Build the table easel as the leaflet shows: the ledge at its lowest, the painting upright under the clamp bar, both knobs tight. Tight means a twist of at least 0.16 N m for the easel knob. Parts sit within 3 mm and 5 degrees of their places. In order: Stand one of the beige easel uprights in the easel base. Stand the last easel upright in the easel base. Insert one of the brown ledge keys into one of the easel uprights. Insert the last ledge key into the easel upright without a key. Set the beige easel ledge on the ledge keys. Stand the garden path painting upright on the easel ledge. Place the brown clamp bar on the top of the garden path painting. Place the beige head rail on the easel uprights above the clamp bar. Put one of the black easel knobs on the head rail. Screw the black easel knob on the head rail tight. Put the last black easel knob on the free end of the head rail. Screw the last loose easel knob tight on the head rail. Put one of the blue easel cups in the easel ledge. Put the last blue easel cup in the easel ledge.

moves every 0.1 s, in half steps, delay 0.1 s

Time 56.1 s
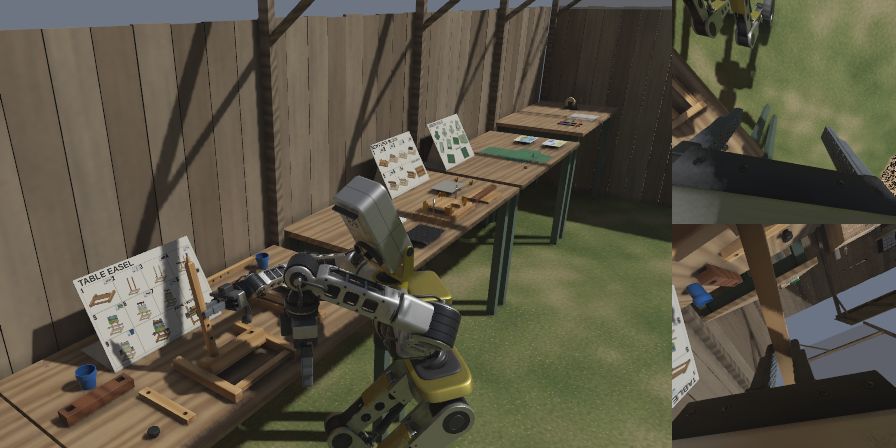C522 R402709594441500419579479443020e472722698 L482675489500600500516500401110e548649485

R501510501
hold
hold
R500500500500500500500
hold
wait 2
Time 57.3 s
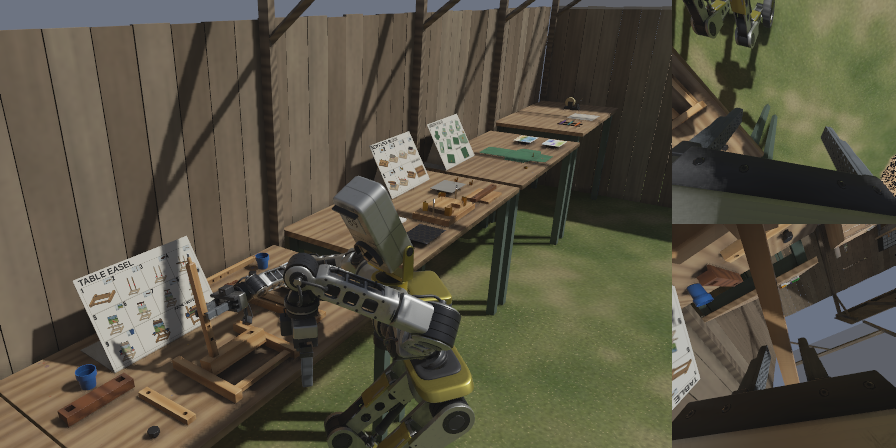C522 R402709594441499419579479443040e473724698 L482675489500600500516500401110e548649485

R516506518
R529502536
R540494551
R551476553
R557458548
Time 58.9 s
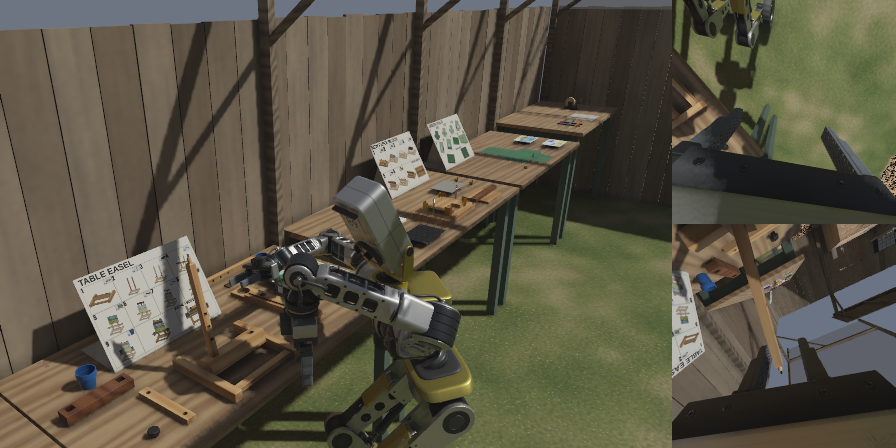C522 R424695614441500419579479442040e494708719 L482675489500600500516500401110e548649485

R500454500e500452500 L500454500e500456500
R500452500e499454501 L500450500e499454501
R500450500e500454500 L500452500e499454504
R500458500e500458500 L500458500e500460500
R500472500e503466500 L500472500e503466494
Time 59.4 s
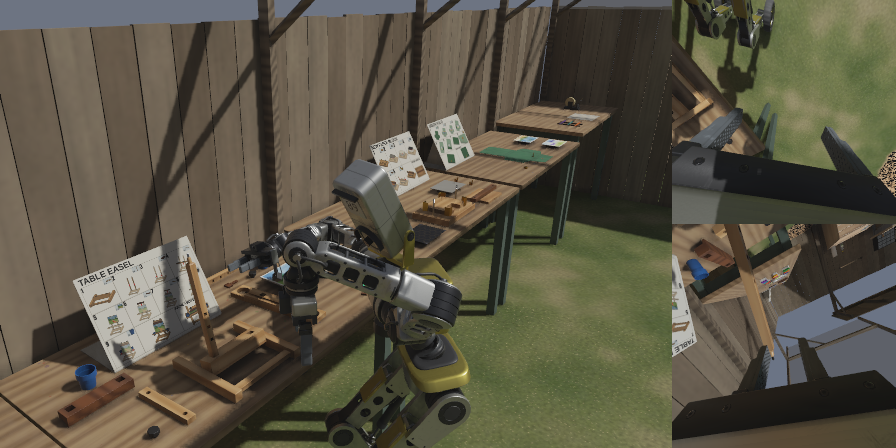C522 R424681614441500419579480442040e494696719 L482662489501600500515500401110e548637486

L500490500
hold
hold
hold
hold
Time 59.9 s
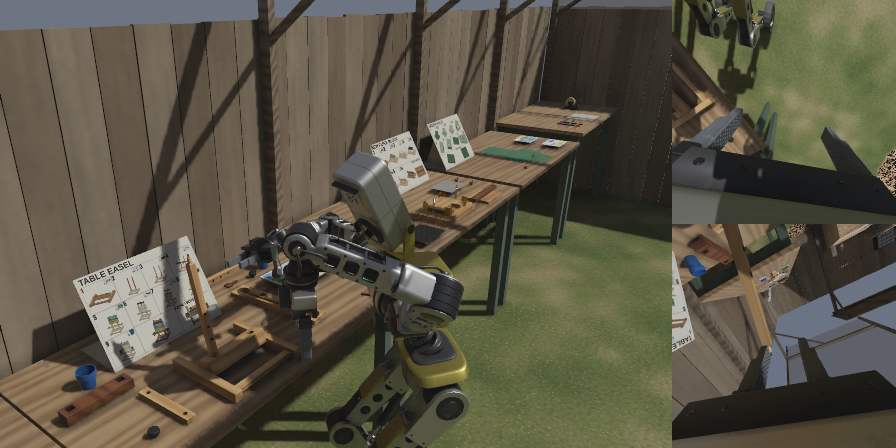C522 R424679614441500419579479442040e494692719 L482659489500600500516500401110e548633485

B500500501
B501500509
B502500523
B503500537
R500500497 L501500499 B505500549
R500500497500498500500 B506500559
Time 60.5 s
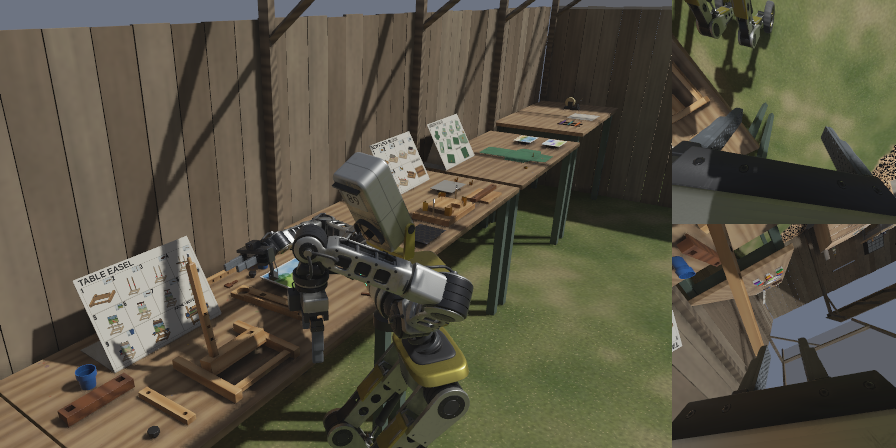C522 R423679606447500416583479448040e486692715 L489659485500600500522500402110e555633485

L501500499 B506501566
B506501570
B506500570
L500500500 B506500566
B506500558
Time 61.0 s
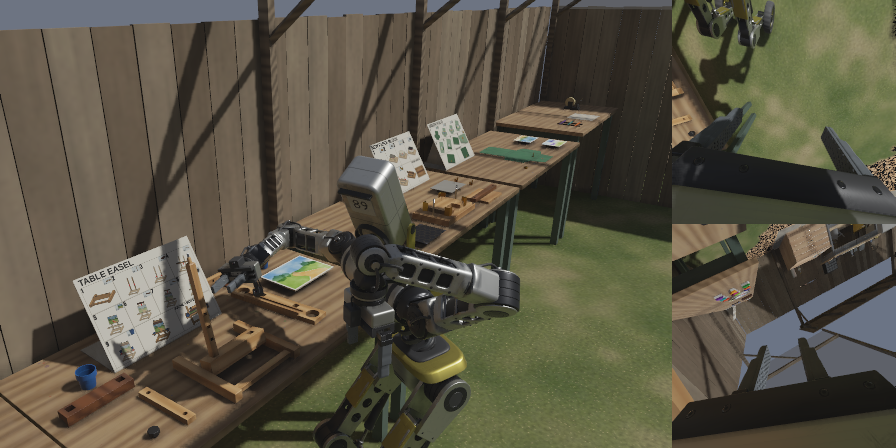C522 R422679573470500404593480471040e455691695 L517659473500600500546500411110e580633490

B505500548
B503500536
L499498501 B502500523
L497500500
R497500503
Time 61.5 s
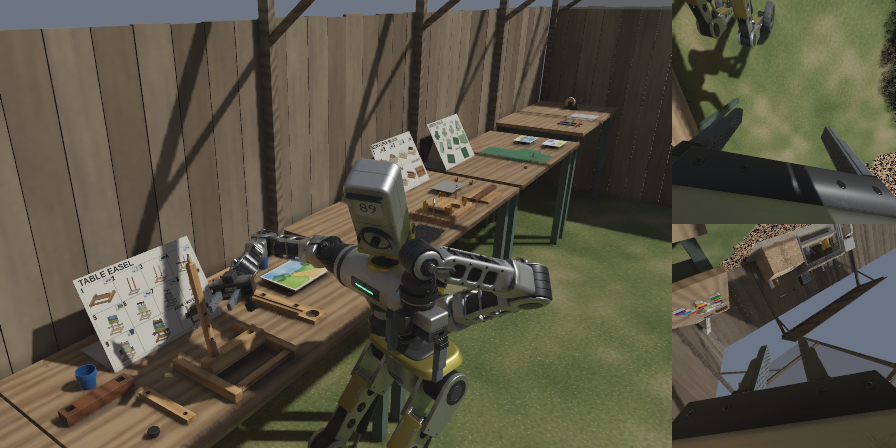C522 R426679552487500401597480487040e438691678 L536659469500600500560500420110e596633497

L499500501
R501500501500502500500
hold
hold
R501500501500500500494
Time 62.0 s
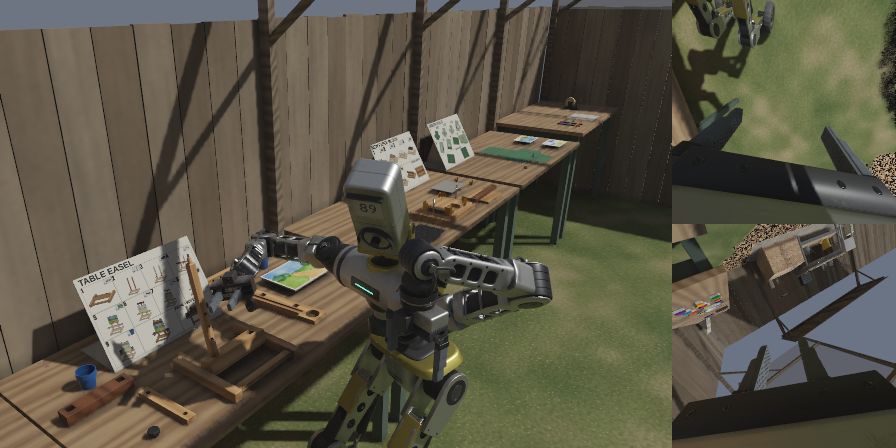C522 R426679553486500401597479486040e438692678 L536659469500600500560500420110e596633497

R503502506503500494500
R504506516507502490500
R512516531514502480500
R517524548518504470500
R516526558522504466500
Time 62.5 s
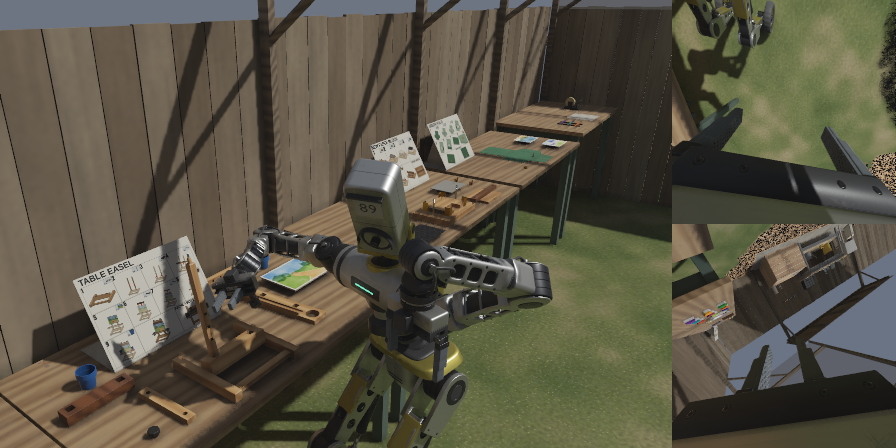C522 R427681556485507401595472484034e441687682 L536659469500600500560500420110e596633497

R515530562527504467500
R511532569527504473500
R504532576527504479500
R491532592530502481500
R481536608534502486500
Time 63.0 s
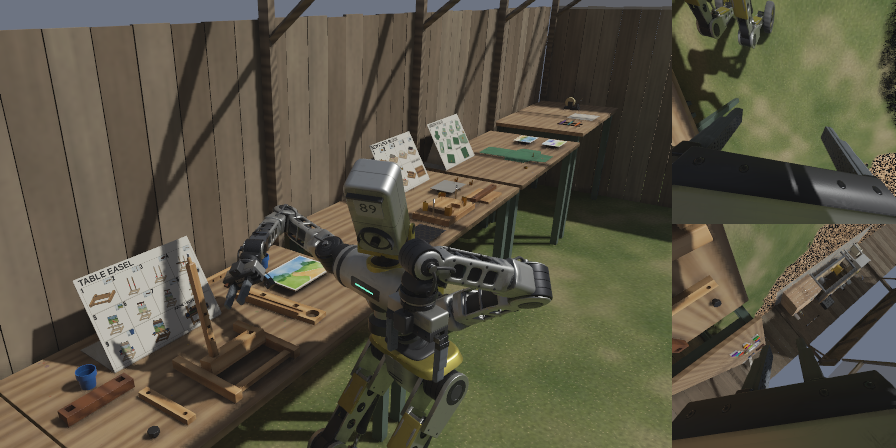C522 R430689575486534407583452470034e457673696 L536659469500600500560500420110e596633497

R478538616535500490500
R474540620535500493500
R469538621535500495500e554494516
R464538619535500498500e538494510
R464536619535500498500
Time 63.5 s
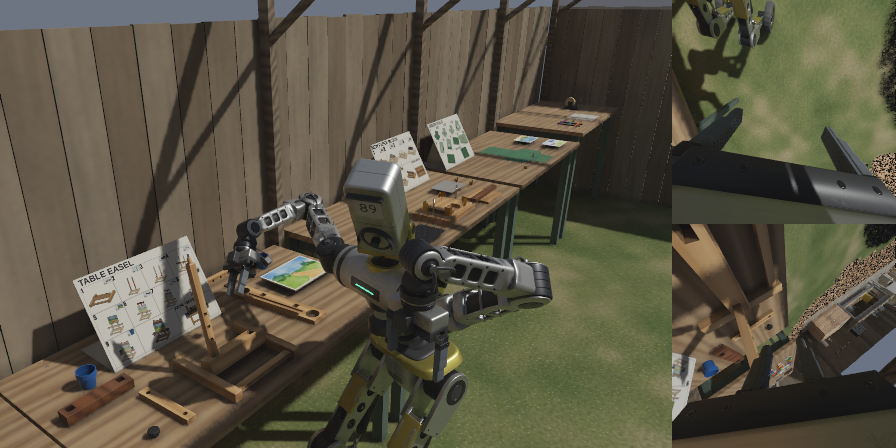C522 R424699607489563423578457454034e477667704 L536659469500600500560500420110e596633497

R469536623535500498500
R469538623535500498500
R464538622537500500500
R466538623538500498500
R466536626537500497500
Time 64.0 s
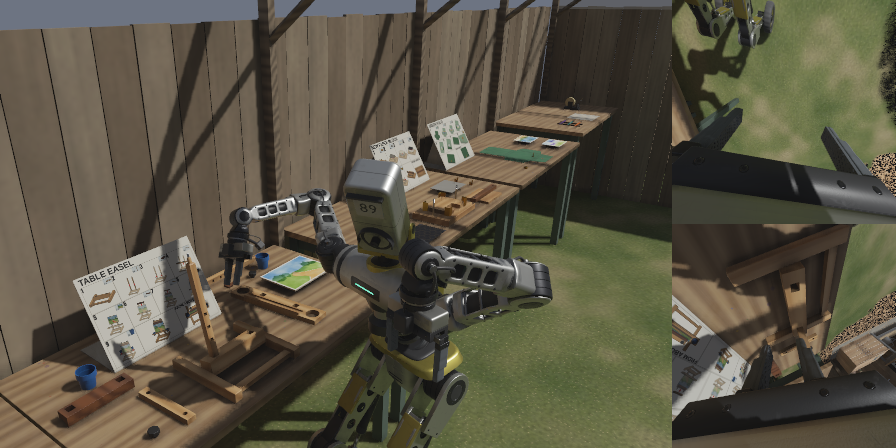C522 R415709640490584446578473443034e484663705 L536659469500600500560500420110e596633497

R466534626535502498500
R466534623537502500500
R466534626538500498500
R466534629538500498500
R463534629537500500500
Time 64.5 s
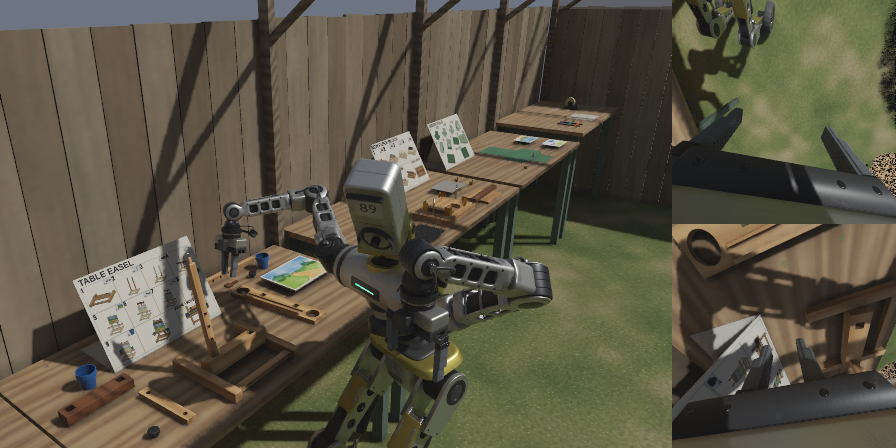C522 R407718674492597476577491437034e481660704 L536659469500600500560500420110e596633497

R462534628537500500500
R462534628538502498500
R463532626538502498500
R464530625537500500500
R464532625537500500500
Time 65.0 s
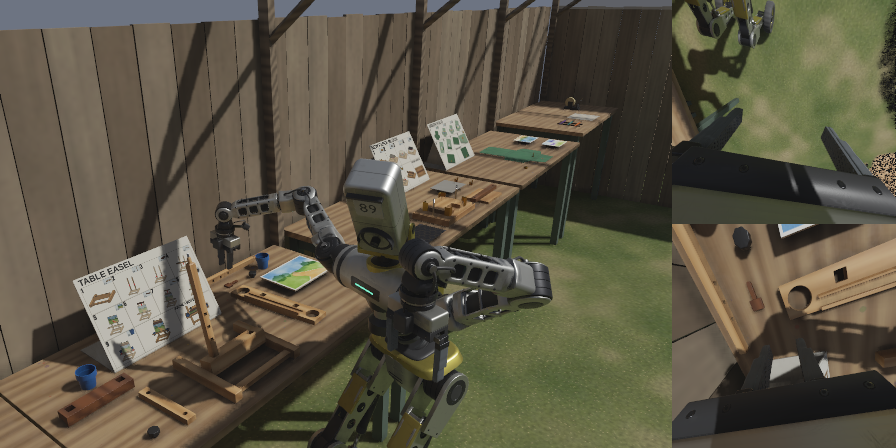C522 R397726709494599509577510437034e472661701 L536659469500600500560500420110e596633497

R467536622535500498500
R469538618535500498500
R477540592528500500500
R486542557517500500500
R490536530
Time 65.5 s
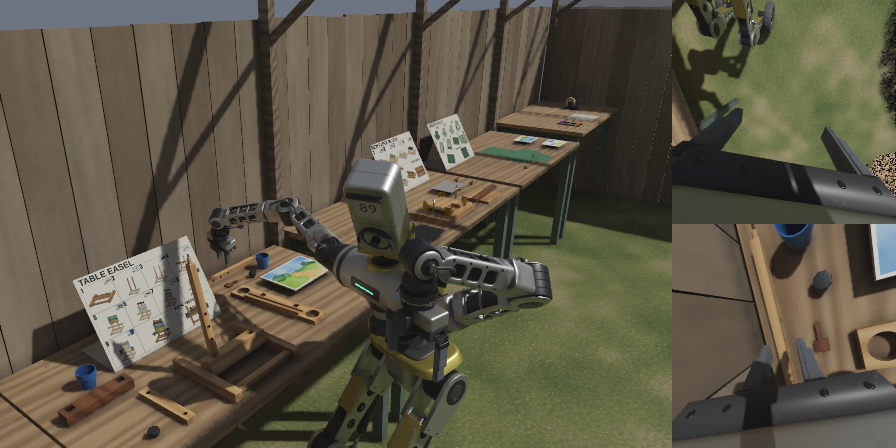C522 R389736739495593537578527443034e459670697 L536659469500600500560500420110e596633497

R493530516
R497518509
hold
hold
R500506503
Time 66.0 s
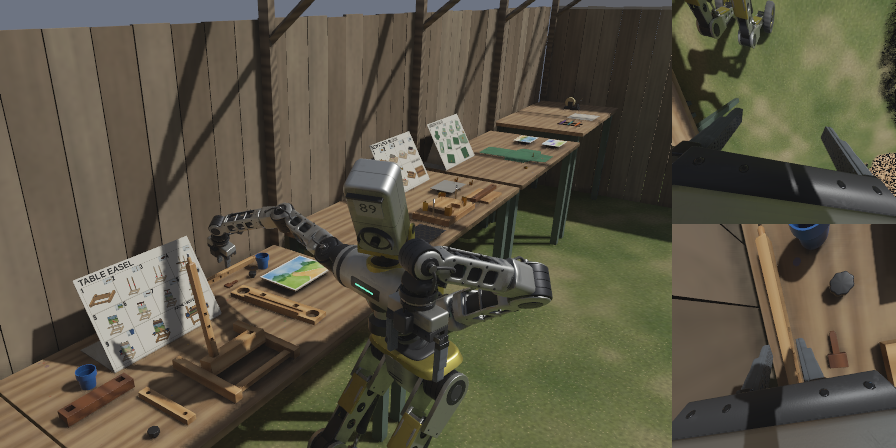C522 R388742744495592540578528444034e456674695 L536659469500600500560500420110e596633497

R502512510501500501500
R503522517
R502532521
R499540521501498499500
R497540520
